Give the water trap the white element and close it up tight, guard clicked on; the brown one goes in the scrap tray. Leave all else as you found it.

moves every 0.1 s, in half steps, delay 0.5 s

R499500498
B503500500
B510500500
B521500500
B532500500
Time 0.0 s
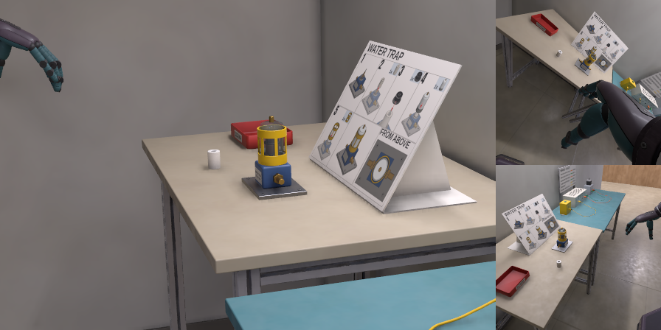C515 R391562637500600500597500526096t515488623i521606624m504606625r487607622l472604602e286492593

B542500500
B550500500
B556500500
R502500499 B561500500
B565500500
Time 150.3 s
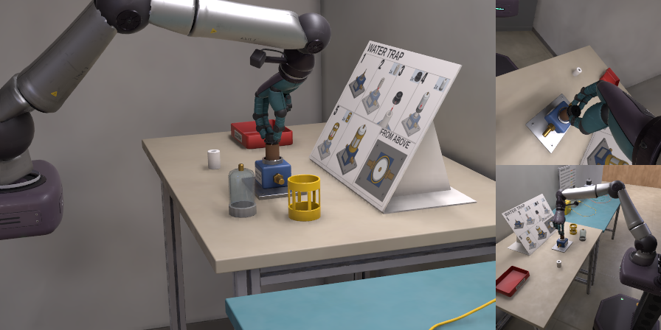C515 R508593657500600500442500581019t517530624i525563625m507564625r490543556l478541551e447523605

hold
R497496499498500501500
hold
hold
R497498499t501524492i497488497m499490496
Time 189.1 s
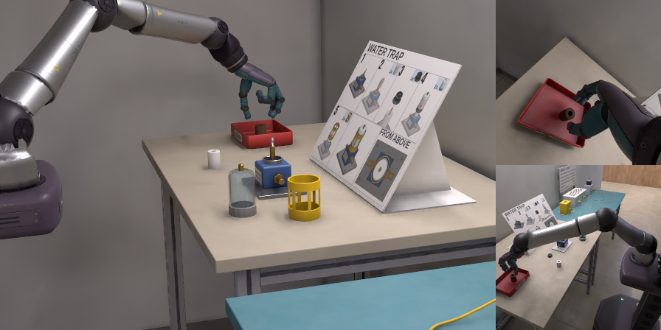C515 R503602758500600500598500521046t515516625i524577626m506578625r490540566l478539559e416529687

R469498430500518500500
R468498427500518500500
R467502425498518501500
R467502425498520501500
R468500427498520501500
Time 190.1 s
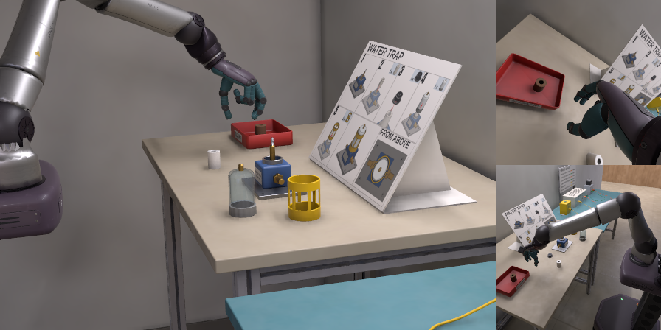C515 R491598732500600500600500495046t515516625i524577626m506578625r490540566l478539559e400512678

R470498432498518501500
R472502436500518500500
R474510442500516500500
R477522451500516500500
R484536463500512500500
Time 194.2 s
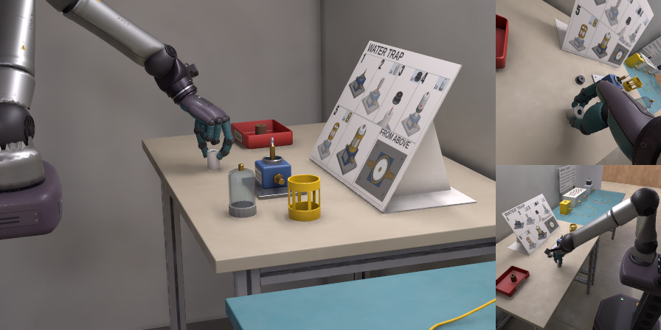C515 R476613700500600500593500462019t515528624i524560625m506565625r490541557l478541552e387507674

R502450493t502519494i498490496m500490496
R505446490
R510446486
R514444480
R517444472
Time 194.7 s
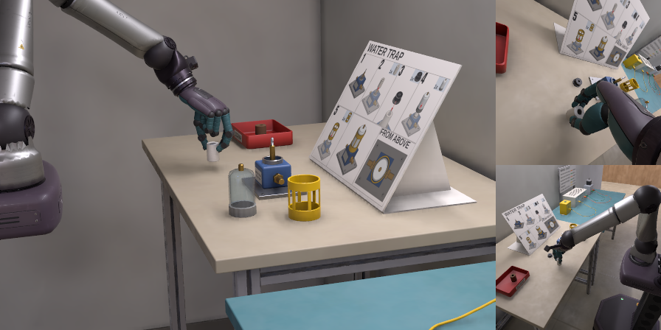C515 R476607700500600500593500462019t515529624i524560626m506565625r490543556l478541551e387505671

R520444469
R523442466
R525444463
R527450458
R533462451
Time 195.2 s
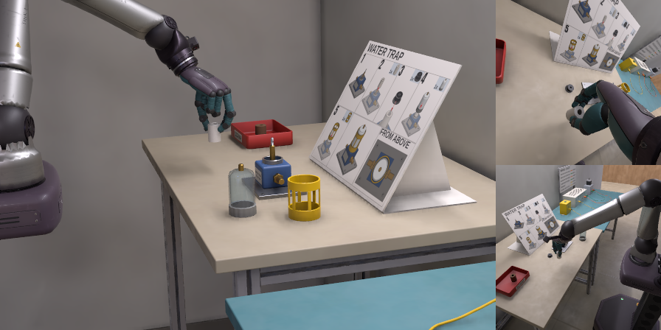C515 R478596698500600500593500462018t515529624i523560625m506565625r489543556l478541551e386501664

R539472445
R542484441
R542492441
R542498441
R542498441
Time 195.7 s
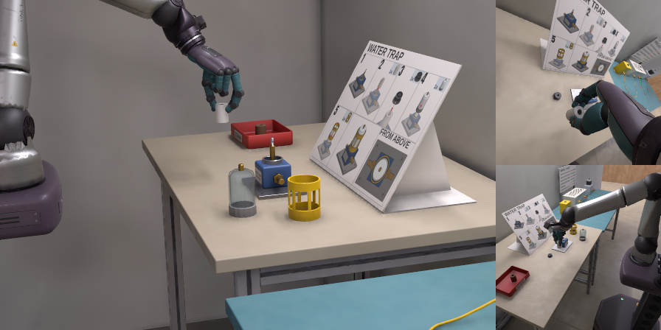C515 R483584691500600500593500463018t515529624i523560625m506565625r489543556l478541551e387497655

R541498444
R539498445
R536498448
R536498448
R535500451
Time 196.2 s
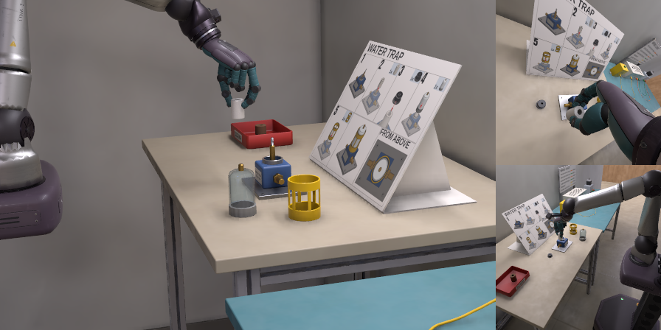C515 R492580678500600500593500462018t515529624i523560625m506565625r489543556l478541551e390496652

R534502453
R529504459
R525506465
R516514475
R509520484
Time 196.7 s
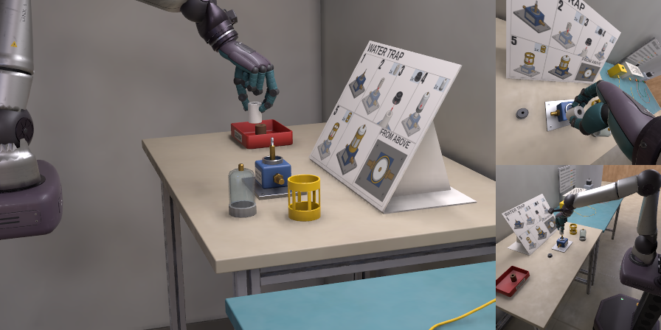C515 R501580666500600500593500462018t515529624i523560625m506565625r489543556l478541551e395497651

R503518492
hold
hold
hold
R497500499
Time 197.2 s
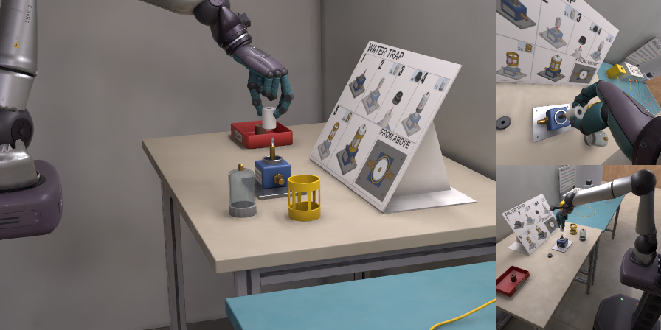C515 R508582658500600500593500462018t515529624i523560625m506565625r489543556l478541551e400497651

R498504501
R498506501
R498508501
R498510501
R499512498
R499514498t501519494i499491497
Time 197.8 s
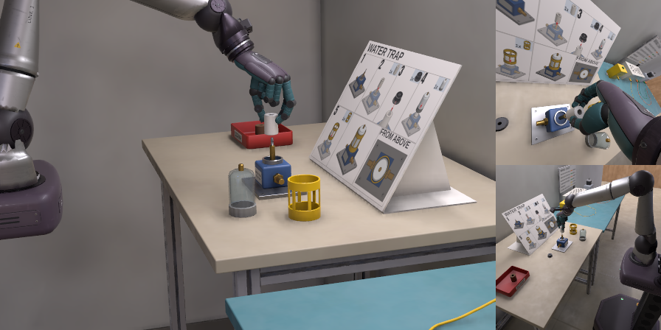C515 R509584657500600500593500462018t515529624i523560625m506565625r489543556l478541551e401498652

R499512496
R497512499
R497512499
R497510499
R499508496
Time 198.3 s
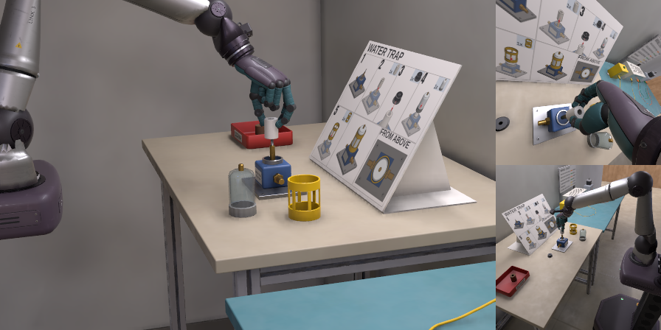C515 R509587658500600500593500462018t515529624i523560625m506565625r489543556l478541551e402499653

hold
hold
hold
hold
R500500500t503518494m500489495
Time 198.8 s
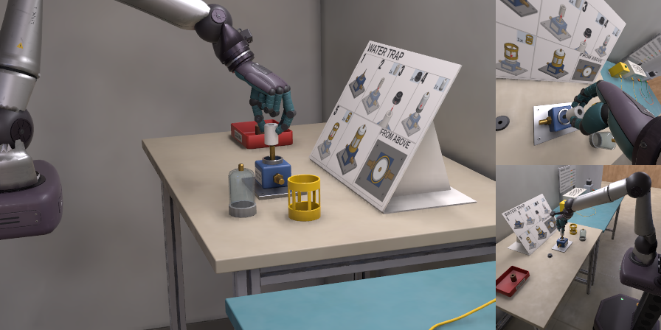C515 R508590658500600500593500462018t514529624i524559625m506565625r489543556l478541551e402499654

R500502500
R500504500
R499504498
R499506496
R499506496
R499504498
R499504498
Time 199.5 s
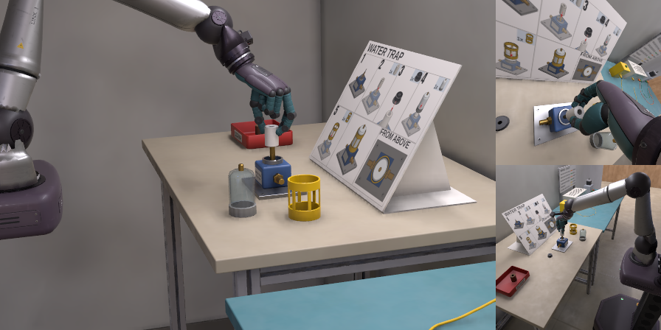C515 R509591658500600500593500462018t515528624i524559625m506564625r489543556l478541551e403500654

hold
hold
hold
R497502497
R497506497
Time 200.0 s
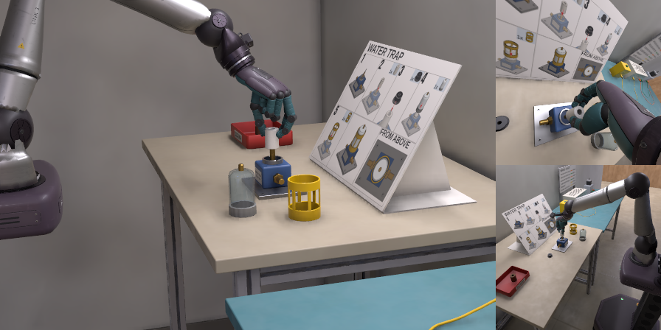C515 R509592658500600500593500462018t515528624i524559625m507564625r489543556l478541551e403500655

R499510498
R499512498
R499512498
R497512497
R497512497
R499512498
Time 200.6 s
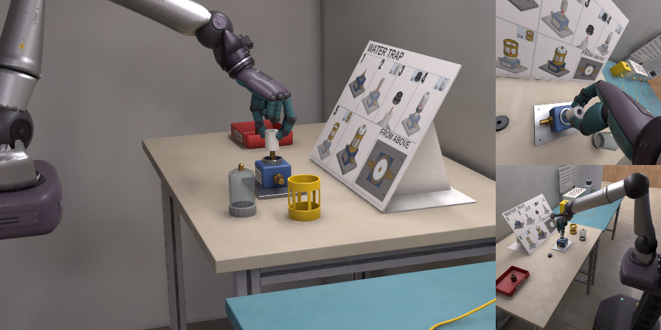C515 R509593658500600500593500462018t515528624i524559625m507564625r489543556l478541551e404500655

R499512498
R499510498t503519494i498492497m499490496
R497510499
R497508499
hold
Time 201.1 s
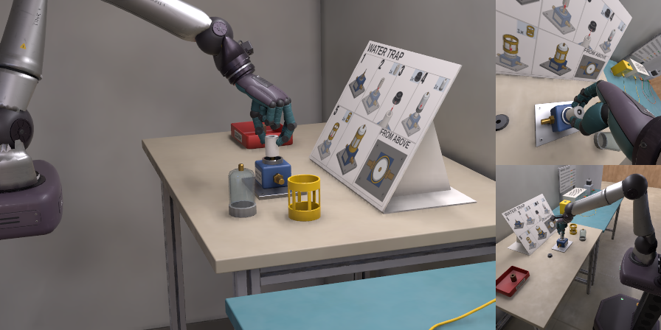C515 R509596658500600500593500462018t515528624i524559625m507564625r489543556l478541551e405501657

hold
hold
R499500498
R497502499
R499502498
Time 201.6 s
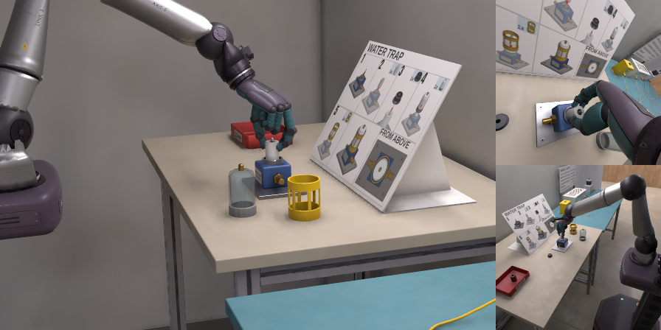C515 R509599658500600500593500462018t515528624i524559625m506564625r489543556l478541551e406502658

R499502498
R499502498
R499502498
R499502496
R499504496
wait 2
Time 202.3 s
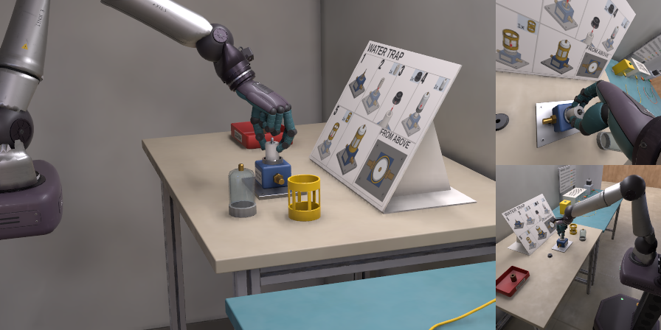C515 R509599658500600500593500462018t515528624i524559625m506564625r489543556l478541551e406502658

Rt502514496i499494498m500493497
Rt500505499i500498499m500498499
Rt500499500i500501500m500501500
Rt500497500i500503500m500503500
Rt500495500i500505500m500505500
Rt500487500i500518500m500514501r500498504l500499502
Rt500490500i500516500m500511501r500499504l501498505
Rt500494500i500511500r500498507l500499504
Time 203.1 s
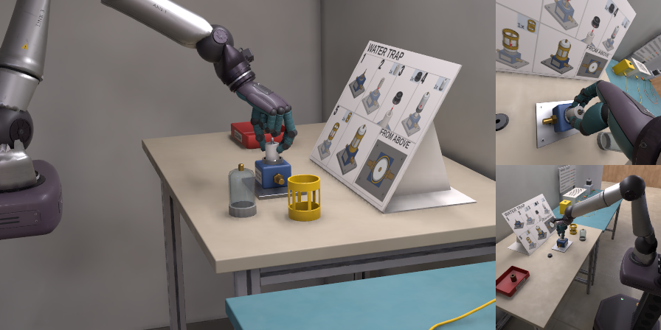C515 R509600658500600500593500462019t515527624i524559625m506564624r489543556l478541551e406502658

Rm500501500
Rr500500504l501499503
Rr500500502
Rr500500502l501499503
Rr500500502
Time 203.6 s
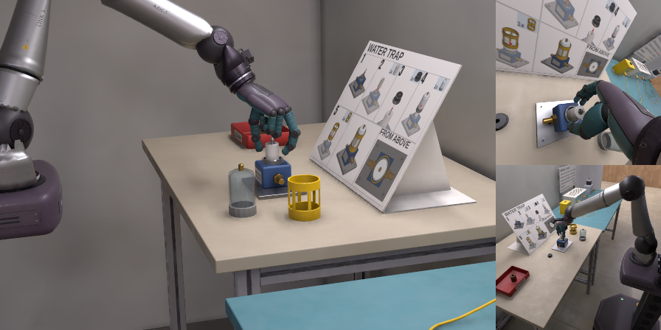C515 R509600658500600500593500462046t515516624i524576625m506577625r490542559l478540554e406502658

Rr500500502
Rl500500501
hold
R497496499
R497486497
R497476497
R499466496500498500500
R499460498
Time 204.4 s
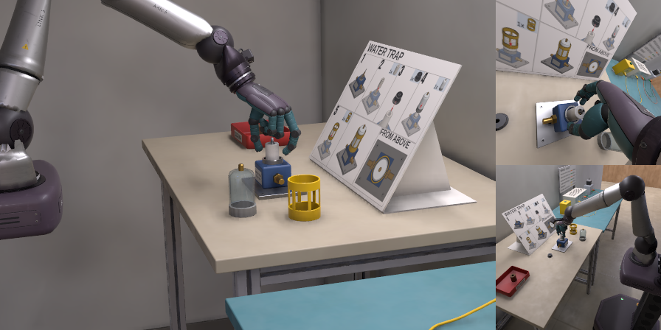C515 R509600658500600500593500462046t515516624i524577625m506577625r490541566l478539559e406502658

R500454500500494500500
R500452504500492500500
R497458516500484500500
R495466527500476500500
R493480539500468500500
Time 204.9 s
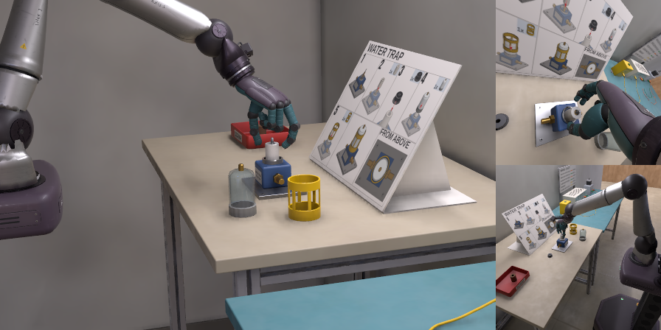C515 R508596658500600500593500463046t515516624i524577625m506577625r490541566l478539559e405501657

R492492546500462500500
R489504551500460500500
R490508553502458499500
R489510555502458499500
R490508557502458499500
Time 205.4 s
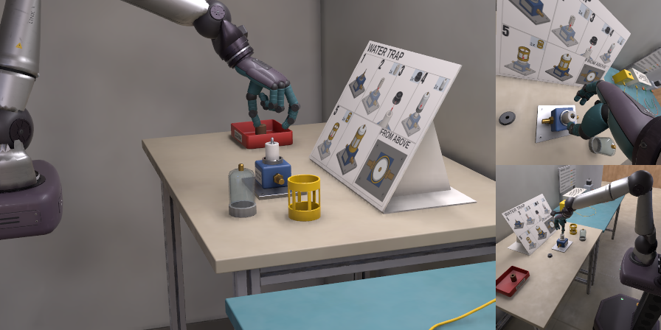C515 R508587661500600500597500474046t515516624i524577625m506577625r490541566l478539559e402498651

R488508558500458500500
R490508557500456500500
R489510555502456499500
R492514552502456499500
R492526548502460499500
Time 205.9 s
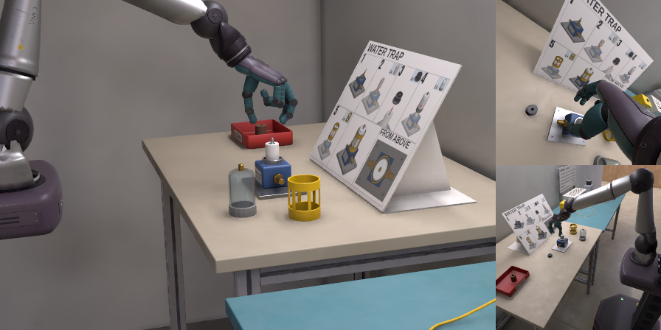C515 R507588674500600500600500506046t515516624i524577625m506577625r490541566l478539559e403497647

R493538539500464500500
R495552526501474502500
R495558515503482501500
R496560506502490499500
R496556501502494499500
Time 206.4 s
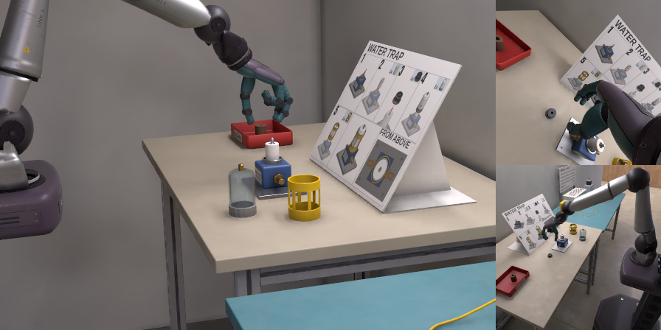C515 R505591687500600500592500539046t515516624i524577625m506577625r490541566l478539559e408497643

R497554497500494500500
R499550496500494500500
R499546496
R499542498502496499500
R497536499
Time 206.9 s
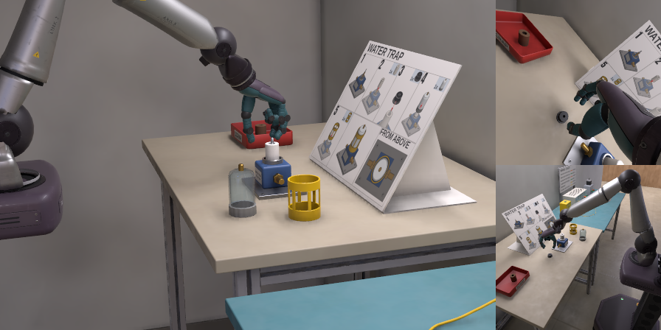C515 R504603692500600500584500554046t515516624i524577625m506577625r490541566l478539559e417500641

R499532496
R497520499500500500500
hold
hold
hold
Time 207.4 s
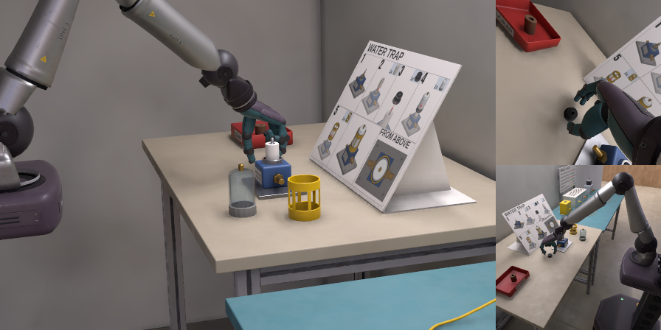C515 R504614692500600500582500557046t515516624i524577625m506577625r490541566l478539559e424504641

Rt500505500i499496500m501495500
R497498497
Ri500496500m500495500
Rt500504500i500496500m500495500
Rt500504500m500495500
Ri500497500m500495500
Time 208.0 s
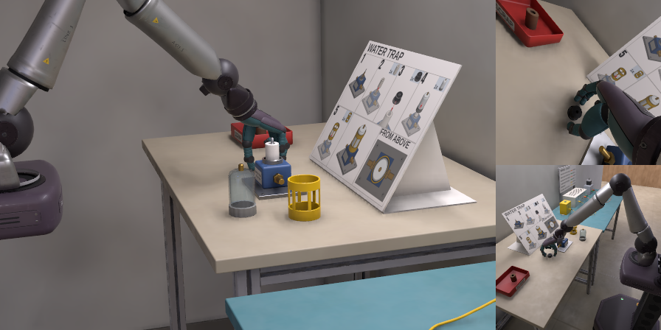C515 R504618692500600500582500557046t515516624i524577625m506577625r490541566l478539559e427506641

Rt500504500i500496500m500495500
Rt500504500m500495500
Rt500504500i500497500m500495500
Rt500504500i500497500m500495500
Rt499499500i500497501m500500499
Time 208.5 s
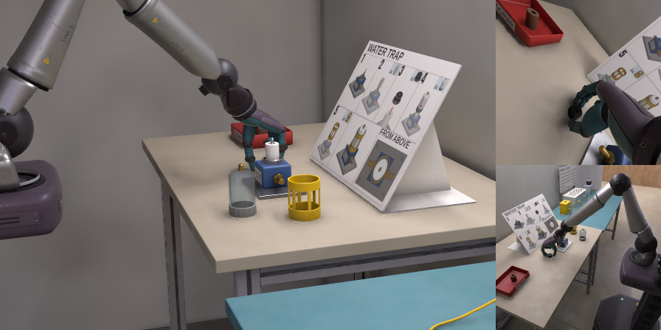C515 R504618692500600500582500557033t515522624i524571625m506570625r490541566l478539559e427506641

Ri500497501
Ri500496500m500500499
Ri500494500
Ri500493500m500501501
Rt501506499i500498499m500499500
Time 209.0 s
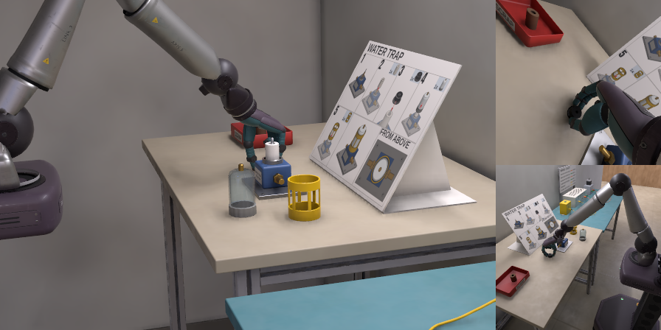C515 R504618692500600500582500557024t516526625i524566625m506564626r490541566l478539559e427506641

Rt502515497i499496498m500495498r500500497l501501498
Rt502518495i499495497m499493497
Rt502517495i498492497m499493497l501501497
Rt502518494i498490496m499491496r500500497l501500498
Rt502520494i498488496m500489495l501500498
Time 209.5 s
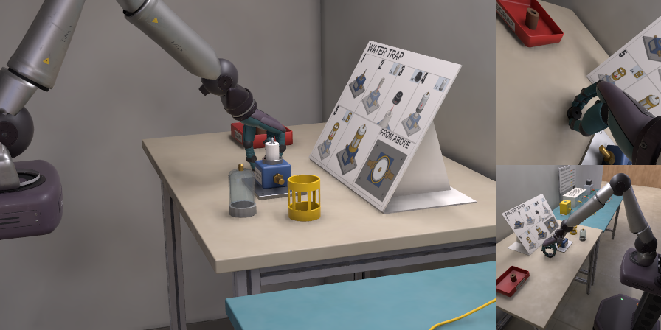C515 R504618692500600500582500557024t515524625i524561626m506565625r490541566l478539559e427506641

R499496498r500500497l500500498
R499488498500498500500i498489496r500500497l500500498
R499476498500494500500l500500498
R499468498500492500500t502520494r500501497l500501498
R499464498500490500500
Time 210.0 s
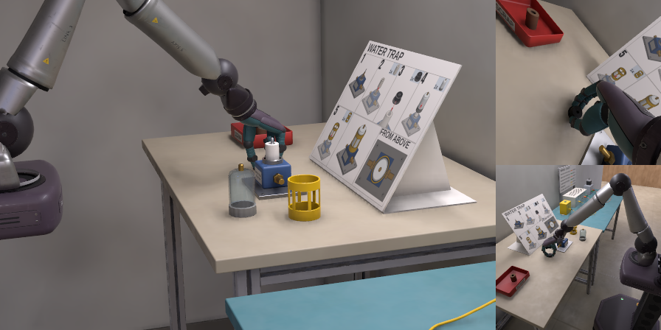C515 R504618692500600500582500557020t515528624i524562625m506565625r490541563l479540557e427506641

R497462499500490500500
R497458497500490500500r500501498l500501498
R499454496500488500500
R500450496502486499500
R502448493502480499500e493494471
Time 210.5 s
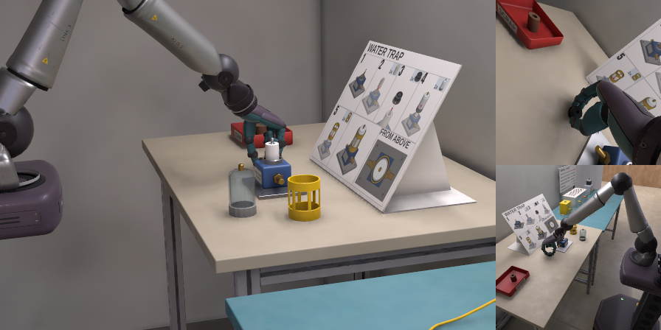C515 R504615692500600500581500559020t515528624i524561625m506565625r490541559l479540553e426505639

R501448491500474500500
R502448489500468500500
R503452484501466502500
R501458480501464502500t502521493i498489496m500488495r500501499
R500462478501462502500t502520494m500489495
